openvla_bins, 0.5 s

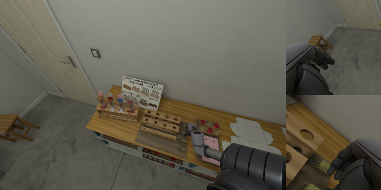R 370 301 919, 2 57 82, 29 -79 54, 23, tips 15 28 124, 22 66 125, 5 66 125, -11 40 66, -27 38 60. L -475 528 464, 0 62 79, 74 53 -41, 96, tips 15 12 123, 26 -105 124, 5 -106 125, -16 -106 122, -40 -102 103. Base. Head -48 52. Camera 1024, 0 -61 -79

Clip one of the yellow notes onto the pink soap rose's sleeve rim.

129 144 151 128 128 128 62 128 128 128 128 128 128 128 128 128 128 128 128 128 128 128 128 128 128 128 128 128 255 128 128 128 128 128 128 128 128 128 128 128 128 128 128 128 128 128 128 128 128
